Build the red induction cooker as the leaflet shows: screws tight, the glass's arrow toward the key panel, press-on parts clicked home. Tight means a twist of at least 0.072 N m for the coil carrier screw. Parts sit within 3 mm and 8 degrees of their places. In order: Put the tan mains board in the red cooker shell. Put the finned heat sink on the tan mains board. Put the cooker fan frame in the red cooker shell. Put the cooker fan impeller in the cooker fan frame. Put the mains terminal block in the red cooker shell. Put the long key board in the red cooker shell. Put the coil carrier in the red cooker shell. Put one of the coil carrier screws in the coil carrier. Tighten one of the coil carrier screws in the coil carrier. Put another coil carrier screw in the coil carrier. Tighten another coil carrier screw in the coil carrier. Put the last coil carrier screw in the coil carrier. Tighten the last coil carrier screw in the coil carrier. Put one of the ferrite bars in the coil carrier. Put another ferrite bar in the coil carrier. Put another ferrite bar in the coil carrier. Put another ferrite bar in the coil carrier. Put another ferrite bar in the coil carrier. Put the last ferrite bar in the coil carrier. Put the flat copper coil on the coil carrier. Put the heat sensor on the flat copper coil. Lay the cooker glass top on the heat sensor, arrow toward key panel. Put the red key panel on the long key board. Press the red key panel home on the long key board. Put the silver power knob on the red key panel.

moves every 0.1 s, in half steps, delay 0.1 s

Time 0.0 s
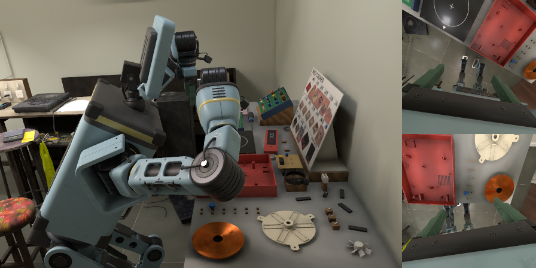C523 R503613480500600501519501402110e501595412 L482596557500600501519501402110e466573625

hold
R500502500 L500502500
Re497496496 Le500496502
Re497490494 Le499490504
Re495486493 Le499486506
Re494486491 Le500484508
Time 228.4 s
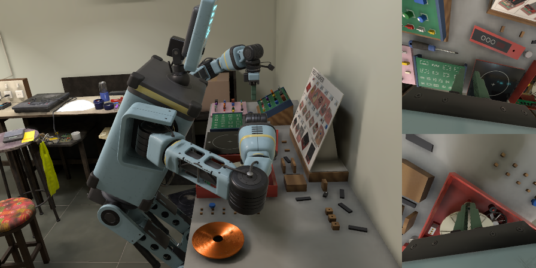C523 R537658505501600501412501452008e519620431 L554623632500600500489500401021e502596683

R502506498500566500500
hold
hold
hold
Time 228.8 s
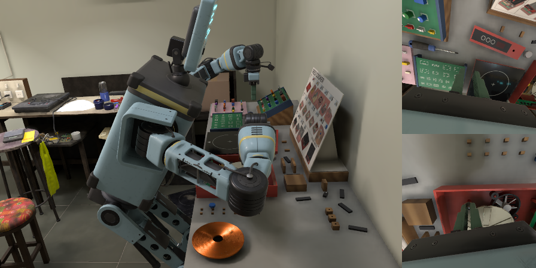C523 R537658505501600501401501489008e519620431 L554623632500600500489500401021e502596683

R502506498498500500514
R502506498498500500506
hold
R500500500
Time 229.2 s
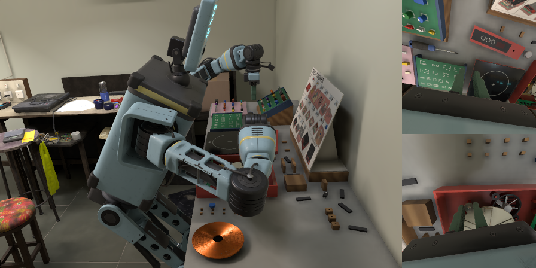C523 R537659505501600501401501489014e519620431 L554623632500600500489500401021e502596683

hold
hold
R500500500500476500500
R500500500500432500500
R500500500500400500500
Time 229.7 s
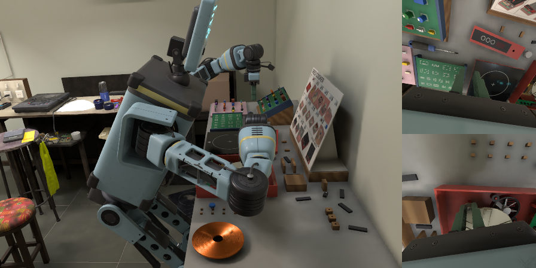C523 R537659505501600500406501467014e520620431 L554623632500600500489500401021e502596683

R500500500500390500500
R500500500500390500500e501486496
R500502500500388500500
R500500500500388500500
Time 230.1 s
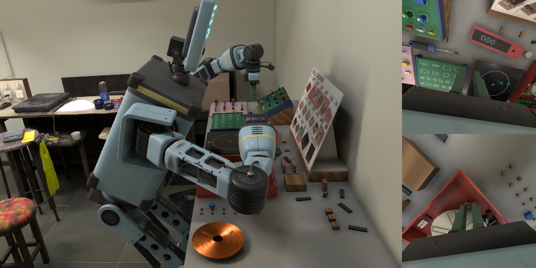C523 R537659505500600500460501408014e520618431 L554623632500600500489500401021e502596683

R502500500500388500500
R502500500500388500500
R500500500500388500500e499492496
R500502500500388500500
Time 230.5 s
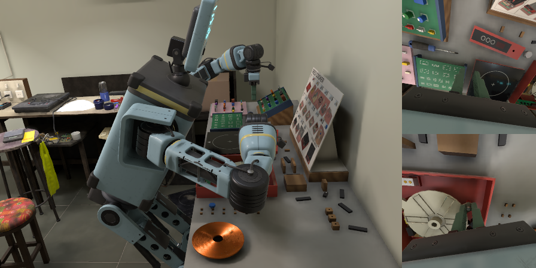C523 R537659505500600500541500409014e520616431 L554623632500600500489500401021e502596683

R500500502500388500500
R500500502500388500500e502490498
R500502500502388500500
R500500500502388498500
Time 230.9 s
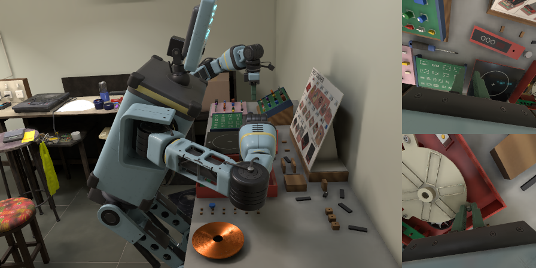C523 R537659505500600501595500469014e520615430 L554623632500600500489500401021e502596683

R498500500500388498500
R500500500498390500500
R500500500500388500500e502490500
R500500500500388500500
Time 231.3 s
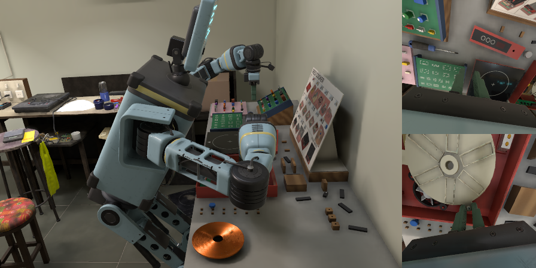C523 R537659505500600501587499549014e520614430 L554623632500600500489500401021e502596683

R500500500500388498500
R500500502500388498500
R500502500500388500500e500490498
R500500500500388500500
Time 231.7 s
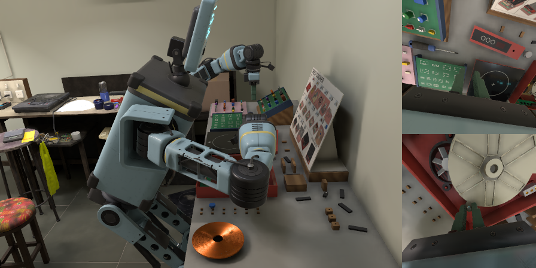C523 R537659505501600501522499597014e520612430 L554623632500600500489500401021e502596683

R502500500500388500500
R502502500500390500500
R500500500500388500500
R500500500502388500500e500490500
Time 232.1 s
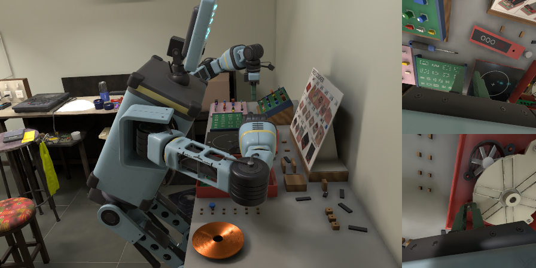C523 R537659505500600500443500582014e520611430 L554623632500600500489500401021e502596683

R500500500502388500500
R500500500500412498500
R500500500500456498500
hold
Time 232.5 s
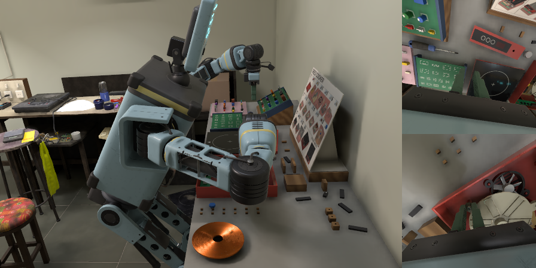C523 R537659505501600501407501536014e520610430 L554623632500600500489500401021e502596683

hold
R500500500500502500486
hold
hold
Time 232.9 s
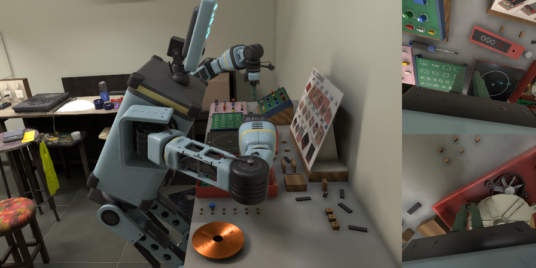C523 R537659505501600501407501536008e520610430 L554623632500600500489500401021e502596683

hold
R502500500500524500500
R502502500500568500500
R502502500500600500500
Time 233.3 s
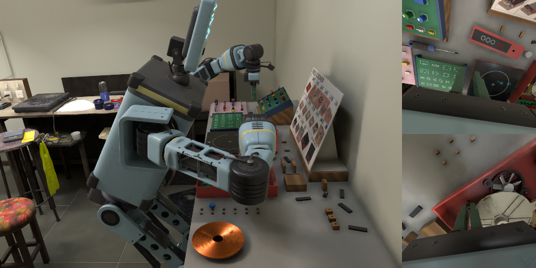C523 R537659505501600501417500556008e520611430 L554623632500600500489500401021e502596683

R502502500500612500500e500502500
R502502500500612500500
R502502500500612500500
R502502500502614500500
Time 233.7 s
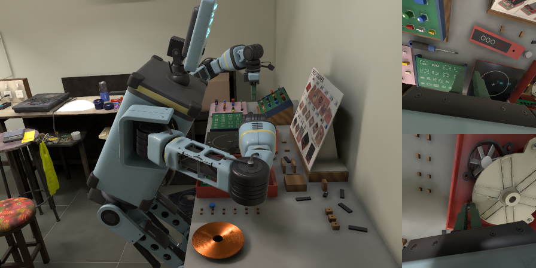C523 R537659505501600500484500599008e520612430 L554623632500600500489500401021e502596683

R502502500500614500500e500502498
R502502500500614500500
R502502500500612500500
R502502500500612500500
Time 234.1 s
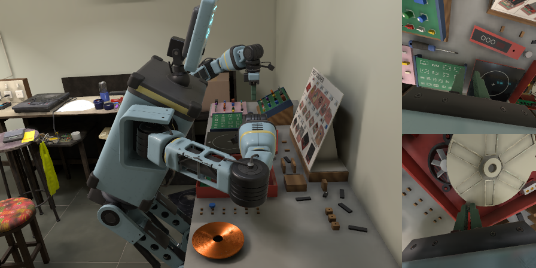C523 R537659505501600501563499578008e520613430 L554623632500600500489500401021e502596683

R502502500500612500500
R502502500500614500500e500502502
R502502500500614500500
R502502500500612500500
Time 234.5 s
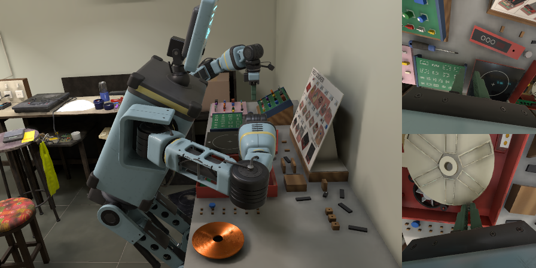C523 R537659505501600500600499506008e520614430 L554623632500600500489500401021e502596683

R502502500502612500500
R502502500502612500500e498504500
R502502502500614500500
R502502502500612500500
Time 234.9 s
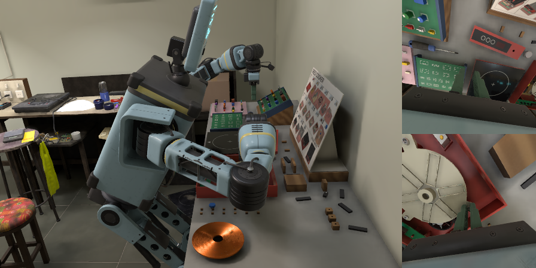C523 R537659505501600500572500431008e520615431 L554623632500600500489500401021e502596683

R502502500502612500500
R502502500502614500500e498504500
R502502500500614500500
R502502500500612500500
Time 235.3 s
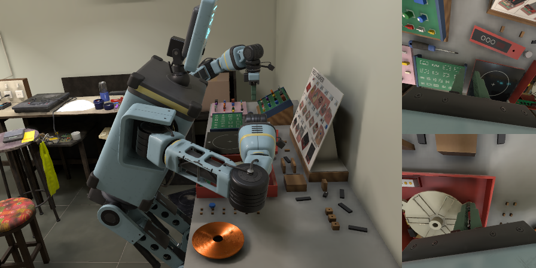C523 R537659505501600501497501400008e520617431 L554623632500600500489500401021e502596683

R502502500500612500500
R502504500500614500500
R502504500500612500500e498506500
R502504500500612500500
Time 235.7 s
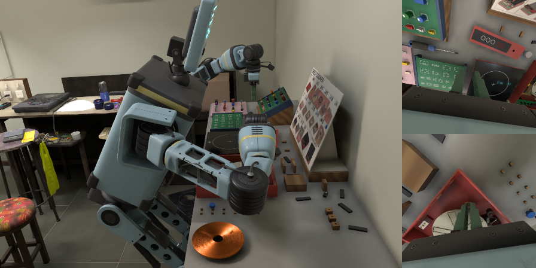C523 R537659505501600500425501434008e520619431 L554623632500600500489500401021e502596683

R502504500500614500500
R502504500500588500500
R502504500500544500500
hold
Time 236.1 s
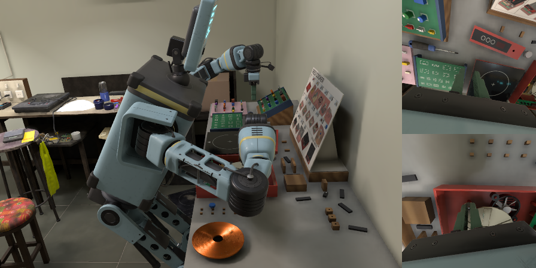C523 R537659505500600500401500489008e520621432 L554623632500600500489500401021e502596683

hold
R502504500500500500514
R502504500500500500506
hold
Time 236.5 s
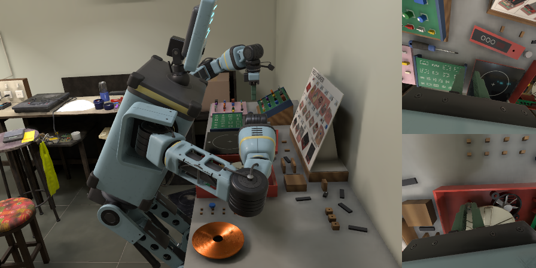C523 R537659505500600500401500490016e520621432 L554623632500600500489500401021e502596683

hold
R498504500502492500500
R498504500500454500500
R498504500500412500500e502490498
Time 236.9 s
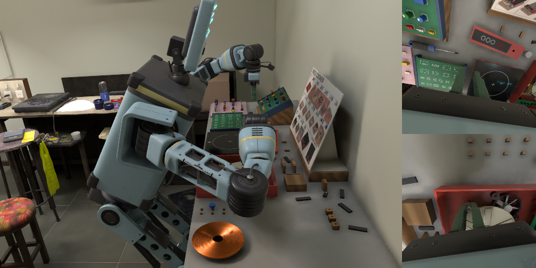C523 R537659505501600501403501477014e520621432 L554623632500600500489500401021e502596683

R500504500500390500500
R502504498500386500500
R504502497500388498500
R504502499500388498500e499490494
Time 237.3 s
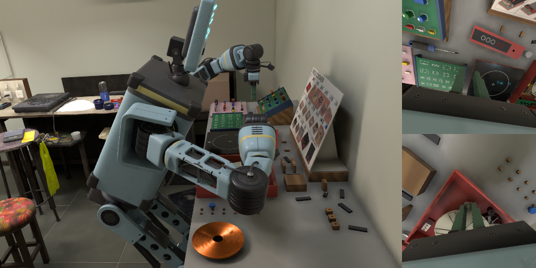C523 R537659505501600500451501413014e520619431 L554623632500600500489500401021e502596683

R502502500500388500500
R502502500500388500500
R500502500500388500500
R500502500500388500500e502490498
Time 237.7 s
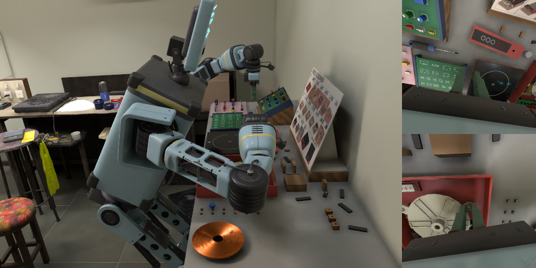C523 R537659505500600501530500405014e520617431 L554623632500600500489500401021e502596683

R502502500500386500500
R502502500500386500500
R500502502502388500500
R500502502502388500500e500492498
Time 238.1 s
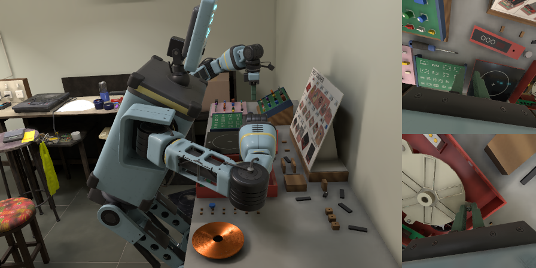C523 R537659505500600501591500459014e520615430 L554623632500600500489500401021e502596683

R500502502500388498500
R500502500500388498500
R500502500500386500500
R502502500500386500500e499492496
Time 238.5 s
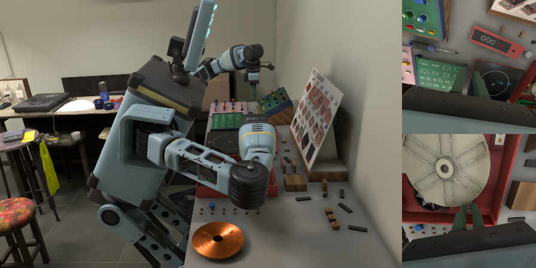C523 R537659505500600501592499540014e520614430 L554623632500600500489500401021e502596683

R502502500500388498500
R502502500500388498500
R500502500500390500500
R500502500500390500500
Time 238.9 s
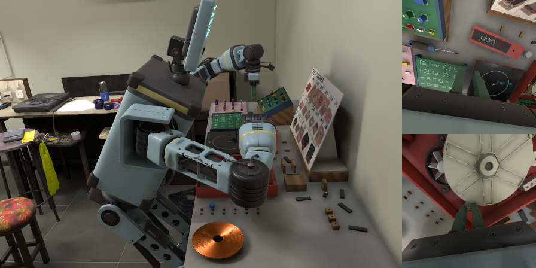C523 R537659505500600501533499594014e520613430 L554623632500600500489500401021e502596683

R500502498500388500500e499492496
R502502500500388498500
R502502502502388498500
R500500502502386500500
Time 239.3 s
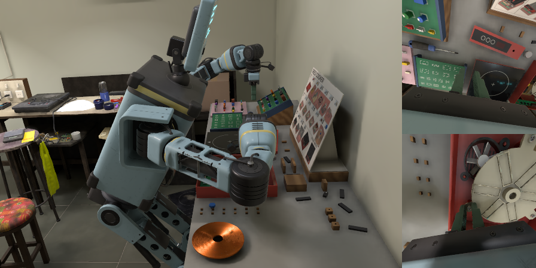C523 R537659505501600501453500588014e520611430 L554623632500600500489500401021e502596683

R500500500500388500500e499494496
R502502500500396500486
R500502500500434500500
hold
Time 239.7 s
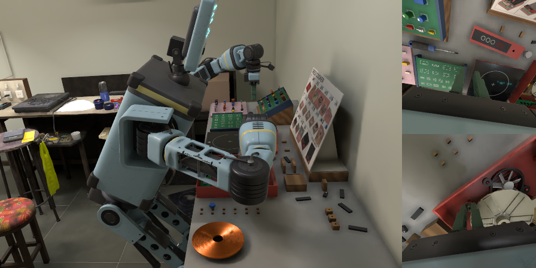C523 R537659505500600501407500537008e520611430 L554623632500600500489500401021e502596683

R500500500500496500500
R500500500500508500500
R500500500500546500500
R500502500500588500500e500500498
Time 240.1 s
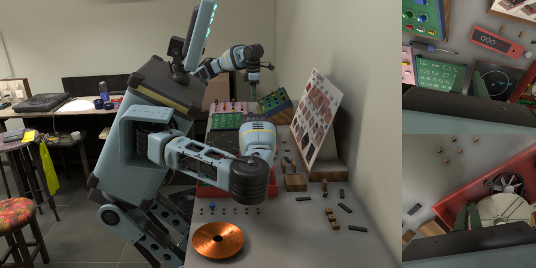C523 R537659505500600501412500548008e520611430 L554623632500600500489500401021e502596683

R500502500500608500500
R500502500500612500500
R500502500500612500500
R500502500500612500500e500502500
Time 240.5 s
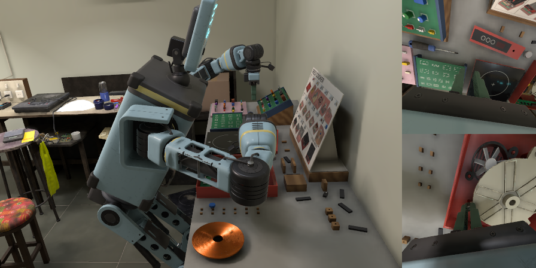C523 R537659505501600500474500597008e520612430 L554623632500600500489500401021e502596683

R500502500500612500500
R500502500500612500500
R500502500502612500500
R500502500502612500500
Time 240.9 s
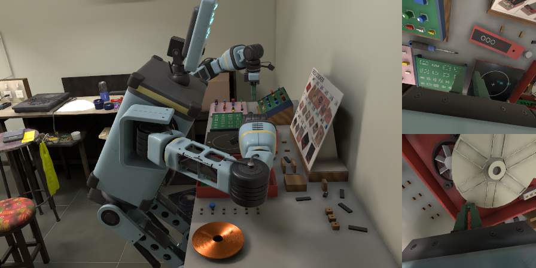C523 R537659505501600500554499584008e520613430 L554623632500600500489500401021e502596683

R500502500500612502500e500502500
R500502502500612502500
R500502502500612500500
R500502502500612500500
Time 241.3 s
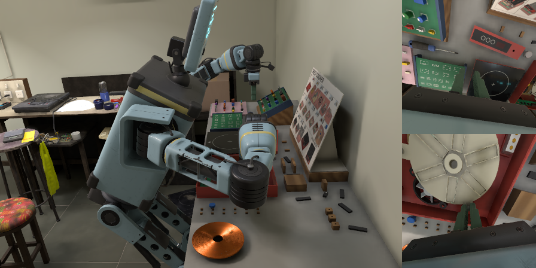C523 R537659505501600500599499517008e520614430 L554623631500600500489500401021e502596682

R500502502502614500500
R500502502502612500500e498504500
R500502502500612500500
R500502502500612500500
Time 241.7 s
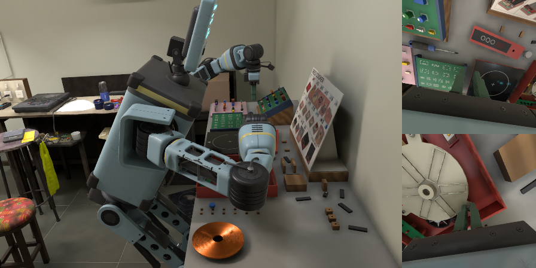C523 R537659505501600500579500439008e520615431 L554623631500600500489500401021e502596683

R502502502502612500500
R502502502502612500500e498506500
R502502502502612500500
R502502502500612500500
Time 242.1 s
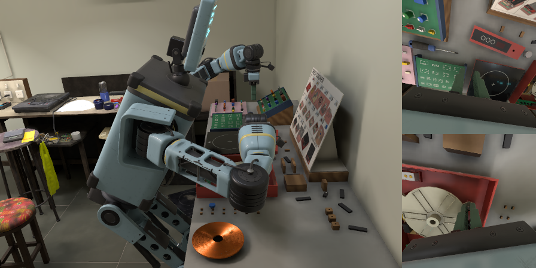C523 R537659505501600500508500400008e520617431 L554623632500600500489500401021e502596683

R502502502500612500500
R502502502502614500500e498506498
R502504500502612500500
R502504500500612500500
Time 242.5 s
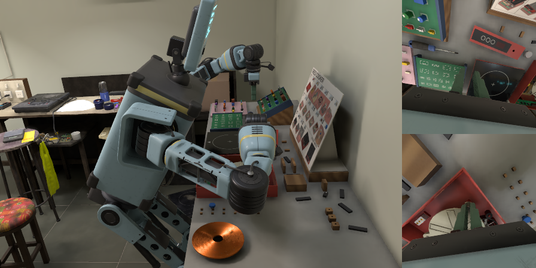C523 R537659505501600501432501427008e520619431 L554623632500600500489500401021e502596683

R502504500500612500500
R502504500500604500500e500506500
R502504500500566500500
R502504500500526500500
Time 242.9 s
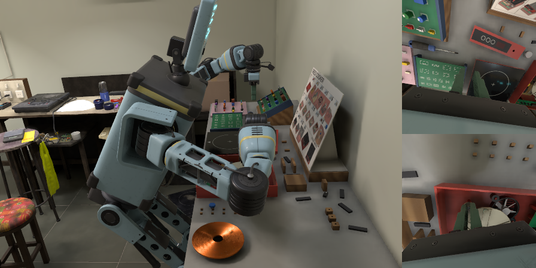C523 R537659505500600500401501487008e520620432 L554623632500600500489500401021e502596683

hold
hold
R500504500500498500514
R500504500500498500506
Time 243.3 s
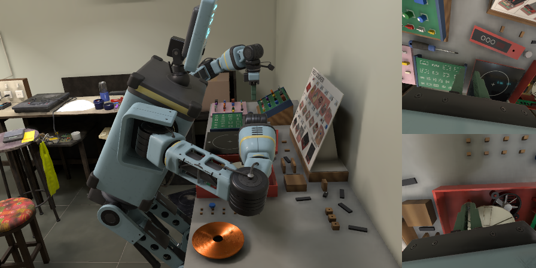C523 R537659505500600500401500490016e520620432 L554623632500600500489500401021e502596683

R502504500500492500500
R500504498500454500500
R502504498500412500500
R502504498500390500500
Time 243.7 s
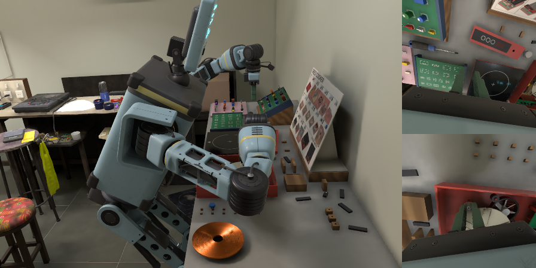C523 R537659506500600500409500458014e520620432 L554623632500600500489500401021e502596683

R502504500502386500500
R500502500500388500500e499490494
R502502500500388498500
R504502499500388498500
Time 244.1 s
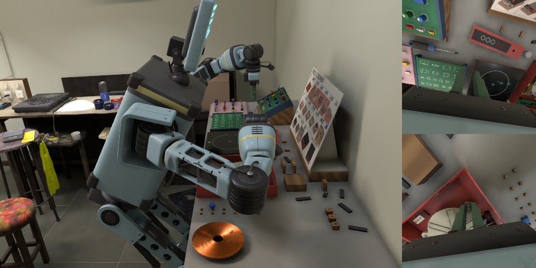C523 R537659505501600501470501405014e520618431 L554623632500600500489500401021e502596683

R502502500500388500500
R502502500500388500500e502490498
R502502500500388500500
R500502500500388500500
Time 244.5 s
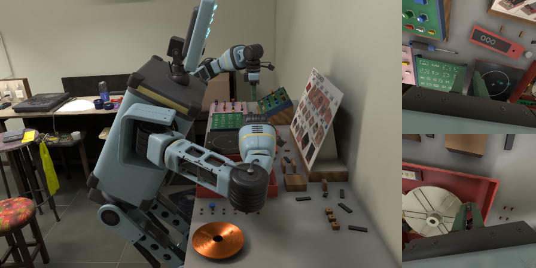C523 R537659505500600501550500413013e520616431 L554623632500600500489500401021e502596683

R500502500500388500500
R500502500500386500500e499492496
R502502502500388500500
R502502502500388500500
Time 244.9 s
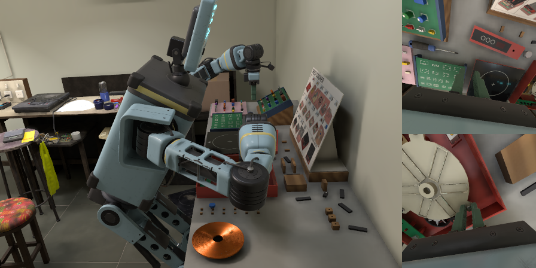C523 R537659505500600500598500478014e520615430 L554623631500600500489500401021e502596683

R500502500500388500500
R500502500502388500500e499490496
R498502500502388500500
R500502502500388498500
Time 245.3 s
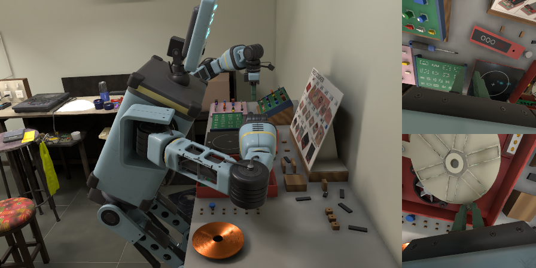C523 R537659505500600501582499557014e520613430 L554623631500600500489500401021e502596683

R500502502500386498500
R502502500500388500500
R502502498500388500500e500488498
R502502500500388500500
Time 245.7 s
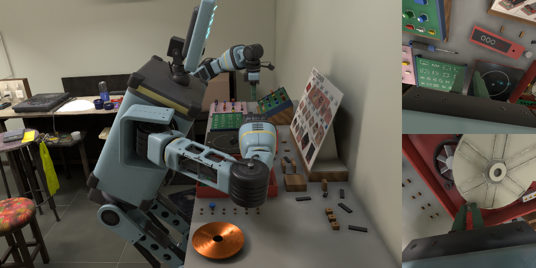C523 R537659505500600500512500599014e520612430 L554623632500600500489500401021e502596683

R502502500502390498500
R500502500502388500500
R500500500500388500500
R500500500500386500500
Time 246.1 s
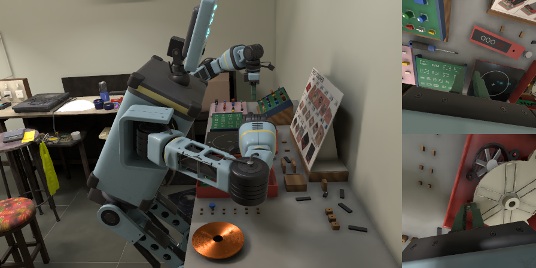C523 R537659505500600501436500576014e520611430 L554623632500600500489500401021e502596683

R500500500500394500500e500492498
R500500500500434498500
R500500500500476500500
hold
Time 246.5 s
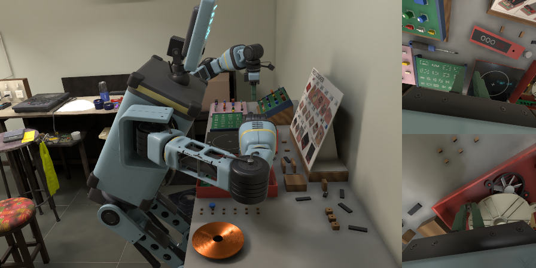C523 R537659505500600500406500535014e520610430 L554623632500600500489500401021e502596683

R500500500500502500486
hold
hold
hold
